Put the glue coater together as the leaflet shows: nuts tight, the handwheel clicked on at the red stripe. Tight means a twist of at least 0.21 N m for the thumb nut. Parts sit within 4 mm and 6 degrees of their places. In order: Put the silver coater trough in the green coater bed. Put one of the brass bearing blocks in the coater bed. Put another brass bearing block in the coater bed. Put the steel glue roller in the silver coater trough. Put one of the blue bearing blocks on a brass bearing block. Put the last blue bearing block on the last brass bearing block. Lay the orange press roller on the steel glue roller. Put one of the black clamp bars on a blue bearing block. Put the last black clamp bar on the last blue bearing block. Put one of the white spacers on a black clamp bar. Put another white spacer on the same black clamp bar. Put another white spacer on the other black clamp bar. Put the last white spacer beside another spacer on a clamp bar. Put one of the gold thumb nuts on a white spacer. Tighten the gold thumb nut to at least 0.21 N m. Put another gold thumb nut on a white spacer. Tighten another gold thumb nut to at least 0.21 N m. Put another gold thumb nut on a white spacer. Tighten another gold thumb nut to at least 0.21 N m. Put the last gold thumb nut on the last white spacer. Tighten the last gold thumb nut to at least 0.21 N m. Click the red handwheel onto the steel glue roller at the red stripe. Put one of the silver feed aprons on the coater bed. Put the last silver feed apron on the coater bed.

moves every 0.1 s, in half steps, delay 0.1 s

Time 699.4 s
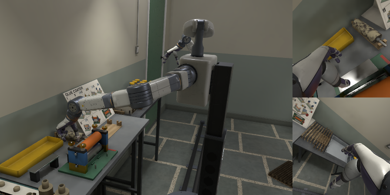C517 R551571730500600500408500540096t515488623i521606624m504606625r487607622l472604602e622587735 L409641527515599501592487462072t513499624i521403625m504422625r490460566l479461559e497567488

hold
hold
L489498489500498503500
L476496476500498506500
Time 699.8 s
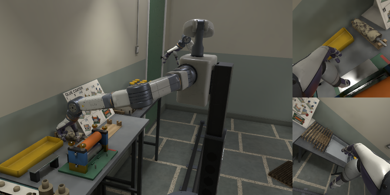C517 R551571730500600500408500540096t515488623i521606624m504606625r487607622l472604602e622587735 L409641527514599501592488463072t513499624i521403625m504422625r490460566l479461559e497568488

L468494464500496506500
L461494457500494508500
L458494449500492511500
L460496442500492511500
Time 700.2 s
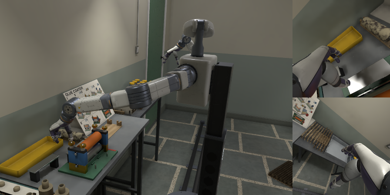C517 R551571730500600500408500540096t515488623i521606624m504606625r487607622l472604602e622587735 L401640518508600502594493466072t513499624i521403625m504422625r490460566l479461559e496568489

L465498433498492513500
L474504428498492513500
L482508425501492513500
L488512428500494511500
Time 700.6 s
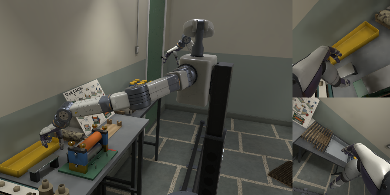C517 R551571730500600500408500540096t515488623i521606624m504606625r487607622l472604602e622587735 L394640503499600502596501472072t513499624i521403625m504422625r490460566l479461559e496570489

L491516439498496510500
L493520456499496507500
L495522474
L496520484
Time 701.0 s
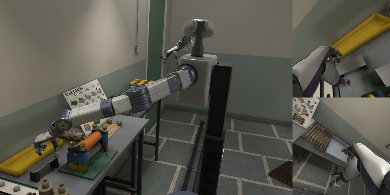C517 R551571730500600500408500540096t515488623i521606624m504606625r487607622l472604602e622587735 L393644493494600501597506475072t513499624i521403625m504422625r490460566l479461559e495573490

L497514494
Le497494503
hold
hold
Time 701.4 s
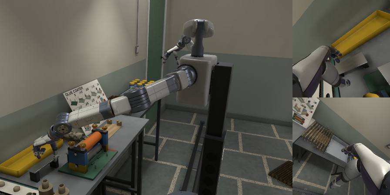C517 R551571730500600500408500540096t515488623i521606624m504606625r487607622l472604602e622587735 L392646492494600501597506474072t513499624i521403625m504422625r490460566l479461559e494573491

hold
Lt501491500m500508500
Lt503476500m499507502
Lt503475500m500513496
Lm501513495
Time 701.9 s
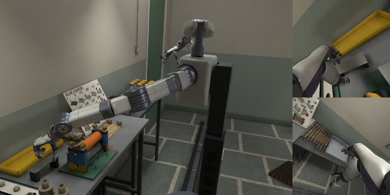C517 R551571730500600500408500540096t515488623i521606624m504606625r487607622l472604602e622587735 L392646492494600501597506474053t515484625i521403625m504429626r490460566l479461559e494573491

Lt501493500m501513495
Lm501512494
Lm500512493
Lm500511493
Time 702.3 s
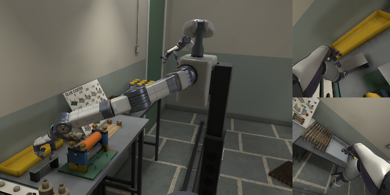C517 R551571730500600500408500540096t515488623i521606624m504606625r487607622l472604602e622587735 L392646492494600501597506474033t516473624i521403625m505446618r490460566l479461559e494573491

Lm500510492
Lm501510492
Lm500509491
Lm500509491
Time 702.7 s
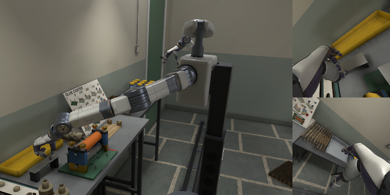C517 R551571730500600500408500540096t515488623i521606624m504606625r487607622l472604602e622587735 L392646492494600501597506474026t516473624i521403625m505460608r490460566l479461559e494573491

Lm500508490
L500504500m500507490
L499510499m500505491
L499514499m500502493
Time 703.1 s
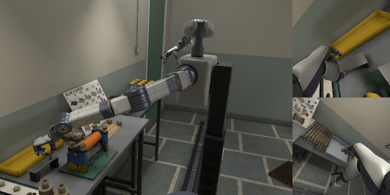C517 R551571730500600500408500540096t515488623i521606624m504606625r487607622l472604602e622587735 L392647492494600501596506474021t516473624i521403625m505470595r490460566l479461559e494573491

L500518497m500501495
L500520497501500501500m500500496
L501520499m500499496
L501520499m500499496
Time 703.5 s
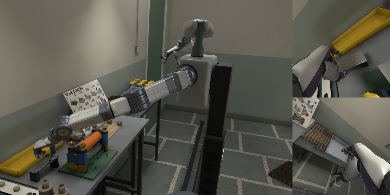C517 R551571730500600500408500540096t515488623i521606624m504606625r487607622l472604602e622587735 L392650492494600502596507474021t516473624i521403625m505471588r490460566l479461559e493575492

L500518500m500499496
L500514500m500499496
L499508499m500499496
Lm500499496
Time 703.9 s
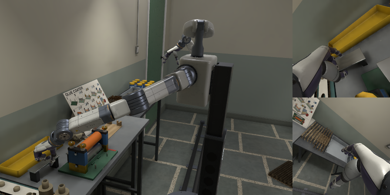C517 R551571730500600500408500540096t515488623i521606624m504606625r487607622l472604602e622587735 L392654492494600502596507474022t516473624i521403625m505470583r490460566l479461559e493577493

L500502500m500499496
Lm500498496
Lm500498497
Lm500498497
L500502503499500499500m500498497
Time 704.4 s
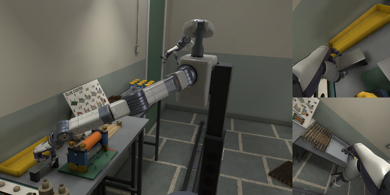C517 R551571730500600500408500540096t515488623i521606624m504606625r487607622l472604602e622587735 L392654492494600502596507474023t516473624i521403625m505467576r490460566l479461559e493577493

Lm500498496
L500500503500500497500
hold
hold
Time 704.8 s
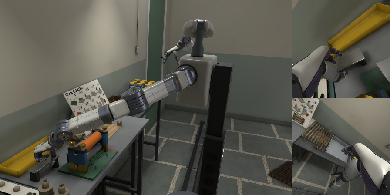C517 R551571730500600500408500540096t515488623i521606624m504606625r487607622l472604602e622587735 L392654492495600501597505475024t516473624i521403625m505465572r490460566l479461559e492577493

hold
Lt501496500i500510501
Lt503479496i500514501
Lt503478496i500514501
Lt503479495i500514500
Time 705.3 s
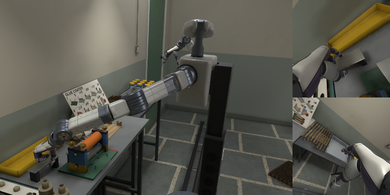C517 R551571730500600500408500540096t515488623i521606624m504606625r487607622l472604602e622587735 L392654492495600501597505474012t518465624i521410626m505465572r490460566l479461559e492577493

Lt503474491
Lt502474490i500515500
Lt501474490
Lt500474489
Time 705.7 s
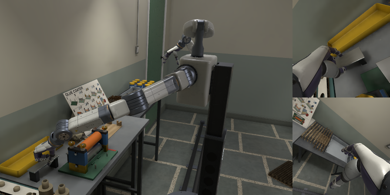C517 R551571730500600500408500540096t515488623i521606624m504606625r487607622l472604602e622587735 L392654492495600501597505474008t517458624i522405626m505465572r490460566l479461559e492577493

Lt500475489
Lt501475488
hold
hold
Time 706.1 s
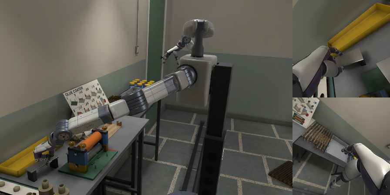C517 R551571730500600500408500540096t515488623i521606624m504606625r487607622l472604602e622587735 L392654492495600501597505474006t513455623i524403625m505464572r490460566l479461559e492577493

hold
hold
hold
hold
R500496500e499496499 L500494500e500494500
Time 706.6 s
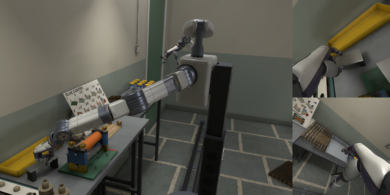C517 R551571730500600500408500540096t515488623i521606624m504606625r487607622l472604602e622587735 L392654492495600501597505474006t512455623i524403625m505464572r490460566l479461559e492577493

R500486500e499486499 L500484500e500484500
R501472501e501472499 L500470500e501470499
R501460501e501460501 L501456501e503460497
R503448500e500448503 L501444501e506452494
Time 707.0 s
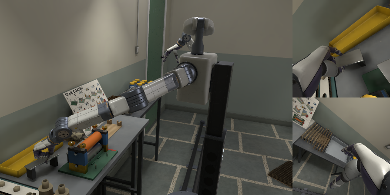C517 R551566730500600500408500540096t515488623i521606624m504606625r487607622l472604602e622582735 L392649492495600501597505475006t512455623i524403625m505464572r490460566l479461559e492572493

R501450499e500450503 L500446500e503452497
R500456500e500456500 L500454500e501456499
R500458500e500458500 L500456500e501458499
R500462500e500462500 L500460500e500458500
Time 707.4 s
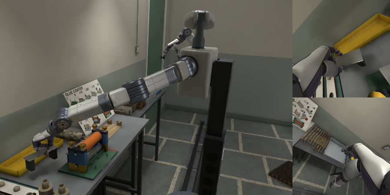C517 R551555730500600500408500540096t515488623i521606624m504606625r487607622l472604602e622572735 L392639492495600501597505474006t512455623i524403625m505464572r490460566l479461559e493562493

R500462500e500464500 L500460500e500462500
R501460501e500462500 L500458500e501460499
R501462501e500462500 L500460500e501462499
R500468500e501468499 L500464500e500466500
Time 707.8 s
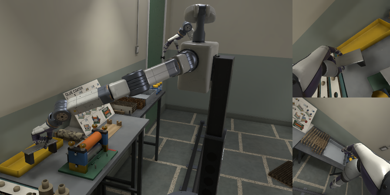C517 R551547730500600500408500540096t515488623i521606624m504606625r487607622l472604602e622563735 L392630492495600501597505474006t512455623i524403625m505464572r490460566l479461559e492554493

R500466500e500466497 L501466501e500464500
R500468500e499470496 L500468500e499462501
R501480501e499480496 L500478500e497472503
hold
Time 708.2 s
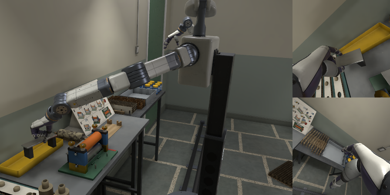C517 R551541730500600500408500540096t515488623i521606624m504606625r487607622l472604602e622557735 L392624492495600501597505475006t512455623i524403625m505464572r490460566l479461559e492547493

hold
R500500500
hold
hold
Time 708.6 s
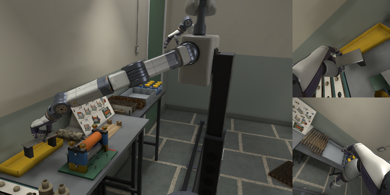C517 R551541730500600500408500540096t515488623i521606624m504606625r487607622l472604602e622558735 L392624492495600501597505474006t512455623i524403625m505464572r490460566l479461559e492547494

L506496506501498501500
L508494511
L510492518500496500500
L511492523
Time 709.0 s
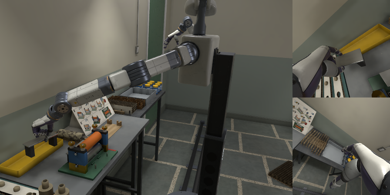C517 R551541730500600500408500540096t515488623i521606624m504606625r487607622l472604602e622558735 L393624494495600502597505476006t512455623i524403625m505464572r490460566l479461559e494545492

L515490527500494500500
L517490531500494500500
L519488537500494500500
L522488543500492500500
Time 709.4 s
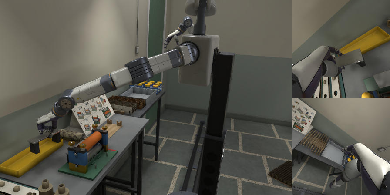C517 R551541730500600500408500540096t515488623i521606624m504606625r487607622l472604602e622558735 L397622501495600501598505480006t512455623i524403625m505464572r490460566l479461559e497541489

L525486548500490500500
L528486554500490500500
L529486558501490499500
L532484558501490499500
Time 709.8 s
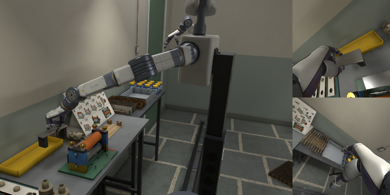C517 R551541730500600500408500540096t515488623i521606624m504606625r487607622l472604602e622557735 L402620512496600501599504487006t512455623i524403625m505464572r490460566l479461559e500538486

L533482557500488500500
L539482554501488501500
L549484544501492501500
L559486535
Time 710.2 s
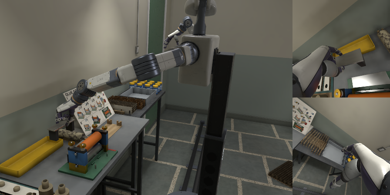C517 R551541730500600500408500540096t515488623i521606624m504606625r487607622l472604602e622557735 L411616523495600501600505494006t512455623i524403625m505464572r490460566l479461559e504537483

L568488523
L571490512
L571494498
L568496489
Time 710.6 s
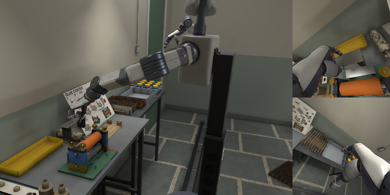C517 R551541730500600500408500540096t515488623i521606624m504606625r487607622l472604602e622557735 L425614526495600501600505495006t512455623i524403625m505464572r490460566l479461559e513534478

L568498484
L567496482
L565498481e557488481
L567500480e560490484
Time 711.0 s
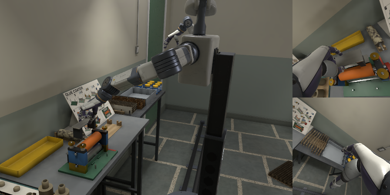C517 R551541730500600500408500540096t515488623i521606624m504606625r487607622l472604602e622558735 L439614522495600501600505495006t512455623i524403625m505464572r490460566l479461559e525531473

L567500480e561488485
L567504480
L562516481
L554534481
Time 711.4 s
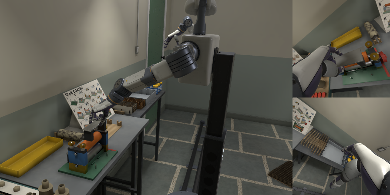C517 R551541730500600500408500540096t515488623i521606624m504606625r487607622l472604602e622558735 L453615518495600501600505495006t512455623i524403625m505464572r490460566l479461559e537528471

L537550486
L520560492
L506560497
L500558497
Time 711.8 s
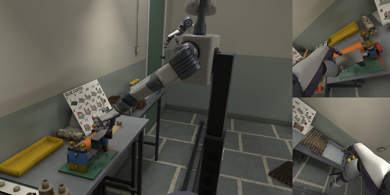C517 R551541730500600500408500540096t515488623i521606624m504606625r487607622l472604602e622558735 L458627515495600501600505495006t512455623i524403625m505464572r490460566l479461559e536531471

L499552501
L499546501
L499538501e457504508
L496534501e457500511
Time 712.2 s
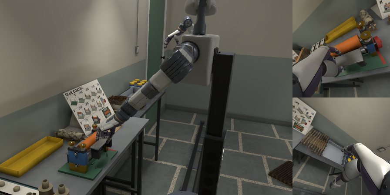C517 R551541730500600500408500540096t515488623i521606624m504606625r487607622l472604602e622557735 L458637515495600501600505495006t512455623i524403625m505464572r490460566l479461559e528533472

R500500500 L497528503e463502511
L496522501
L499514501
L499512501
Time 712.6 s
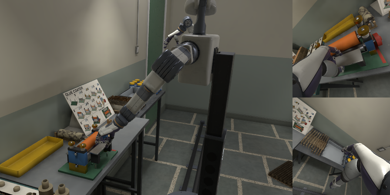C517 R551541730500600500408500540096t515488623i521606624m504606625r487607622l472604602e622557735 L457643516495600501600505495006t512455623i524403625m505464572r490460566l479461559e522534474

hold
hold
hold
L499500501500498500500
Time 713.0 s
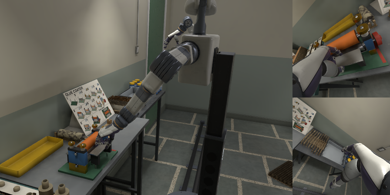C517 R551541730500600500408500540096t515488623i521606624m504606625r487607622l472604602e622557735 L457644516495600501600505495006t512455623i524403625m505464572r490460566l479461559e521534475

L497502503499496501500
L497504503
L497506503
L499506501
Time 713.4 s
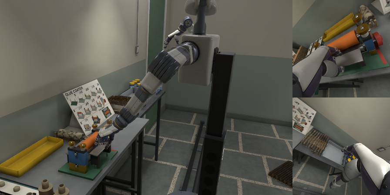C517 R551541730500600500408500540096t515488623i521606624m504606625r487607622l472604602e622557735 L456645516495600500600505496006t512455623i524403625m505464572r490460566l479461559e519535475

L500506500
L503504500
L503504500
L501504501
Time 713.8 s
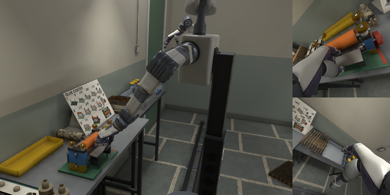C517 R551541730500600500408500540096t515488623i521606624m504606625r487607622l472604602e622557735 L457646516495600500600505496006t512455623i524403625m505464572r490460566l479461559e518535476

L499506501
hold
L500504500
L501504499
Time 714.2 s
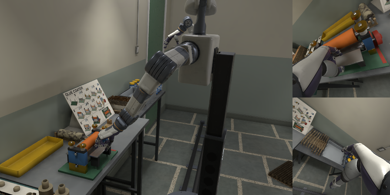C517 R551541730500600500408500540096t515488623i521606624m504606625r487607622l472604602e622557735 L456647517495600500600505496006t512455623i524403625m505464572r490460566l479461559e517536476

L500506500500500500500
L500508500
L500508500
L500506500
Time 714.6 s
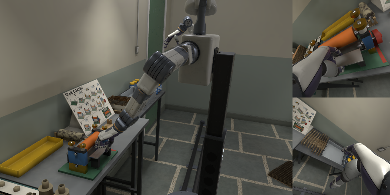C517 R551541730500600500408500540096t515488623i521606624m504606625r487607622l472604602e622557735 L457649516495600500600505496006t512455623i524403625m505464572r490460566l479461559e515536477

L500506500
L500504500
L500504500
L500504500
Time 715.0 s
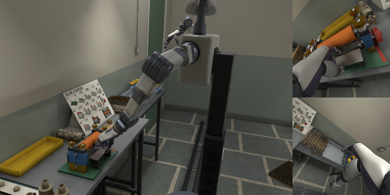C517 R551541730500600500408500540096t515488623i521606624m504606625r487607622l472604602e622557735 L457650516495600500600505496006t512455623i524403625m505464572r490460566l479461559e514536478

L500504500
L500504500
L500504500
L500504500
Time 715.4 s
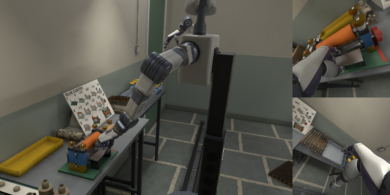C517 R551541730500600500408500540096t515488623i521606624m504606625r487607622l472604602e622557735 L457651516495600500600505496006t512455623i524403625m505464572r490460566l479461559e512537478

L500504500
L500500500
hold
hold
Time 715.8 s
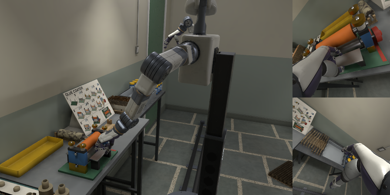C517 R551541730500600500408500540096t515488623i521606624m504606625r487607622l472604602e622557735 L457651516495600500600505496006t512455623i524403625m505464572r490460566l479461559e512537478

hold
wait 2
Lt499502500i500501501
Lt496520502i500503501
Lt497520502i499506502
